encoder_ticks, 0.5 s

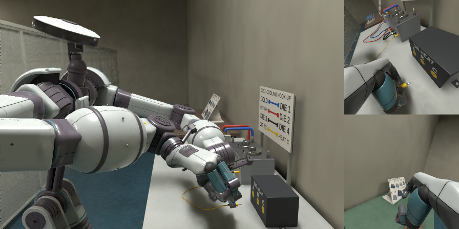R joints 145 86 -143 137 18 -96 125, 556 -520 311, 50 -25 -83, 31 -84 44, 9, tips 24 38 134, 26 79 136, 9 54 93. L joints 85 8 -92 86 59 -107 170, 657 -122 65, 15 -22 -96, -4 -97 22, 0, tips 25 -45 132, 28 -70 135, 9 -56 79. Torso joints 540. Base. Camera 433 -1058 619, 0 98 -19, 100 -1 -3
3696,3031,421,3608,2251,961,3474,9,24,38,134,26,79,136,9,54,93,3020,2135,1003,3025,2723,834,3977,0,25,-45,132,28,-70,135,9,-56,79,540,0,0,2048

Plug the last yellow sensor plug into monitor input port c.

3696,3034,421,3608,2250,964,3472,9,24,37,133,26,79,136,9,53,92,2982,2097,1045,2934,2692,827,4013,0,30,-68,119,32,-48,120,9,-56,79,540,0,0,2048
